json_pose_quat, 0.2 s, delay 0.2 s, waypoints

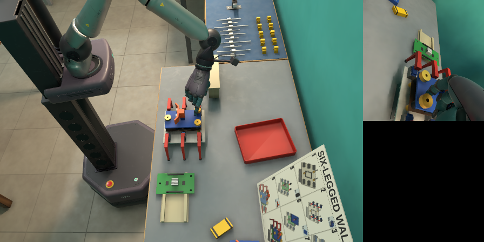R 492 -233 116, -9 5 -99, -50 -87 0, 58, tips 15 -1 125, 14 100 124, 6 44 75, -10 40 66, -22 40 59. Base. Camera 426 -918 972, -2 58 -81, 98 -13 -12
{"arm": {"position": [0.492, -0.233, 0.116], "rotation": [0.013, -0.965, 0.257, 0.049], "gripper": 0.058, "thumb": [0.015, -0.001, 0.125], "index": [0.014, 0.100, 0.124], "middle": [0.006, 0.044, 0.075], "ring": [-0.010, 0.040, 0.066], "little": [-0.022, 0.040, 0.059]}, "base": [0.000, 0.000, 0.000]}

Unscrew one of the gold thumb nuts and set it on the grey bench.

{"arm": {"position": [0.490, -0.245, 0.115], "rotation": [0.013, -0.965, 0.256, 0.049], "gripper": 0.055, "index": [0.015, 0.094, 0.126], "little": [-0.021, 0.039, 0.060]}, "base": [0.000, 0.001, 0.000]}
